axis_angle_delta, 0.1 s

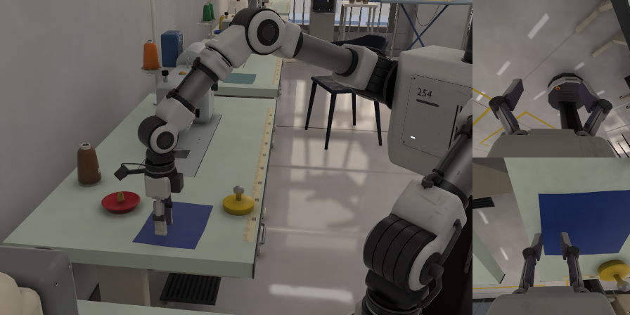R 661 -347 47, 0 0 -100, -74 -67 0, 33. L 680 248 97, 0 0 -100, 0 -100 0, 96. Camera 1109 481 635, -57 -71 -41, -79 62 1

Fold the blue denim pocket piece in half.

right position: 0.0 0.1 -0.4
left position: 0.0 0.0 0.0; rotation: 0.87 0.47 -0.14 0.1
